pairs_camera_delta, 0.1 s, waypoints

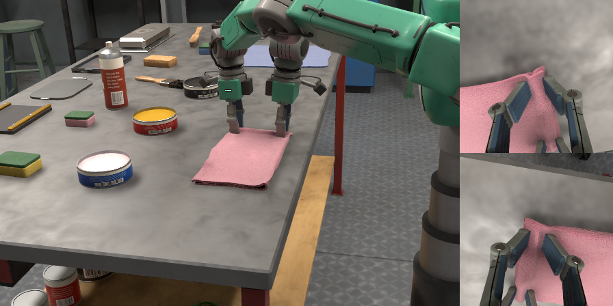R 129 -55 1411, -4 91 42, -31 39 -87, 19. L 18 -65 1448, 9 92 38, 31 -39 87, 19. Base. Camera 533, -5 -92 -40

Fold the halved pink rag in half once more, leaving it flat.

R: position x=-2 y=+4 z=-4 rotation rx=+0.0 ry=-0.5 rz=-0.9 grip=-13 | L: position x=-2 y=+4 z=-5 rotation rx=+0.1 ry=-0.5 rz=-0.6 grip=-10 | base forward=+0 left=+1 turn_left=+0.0
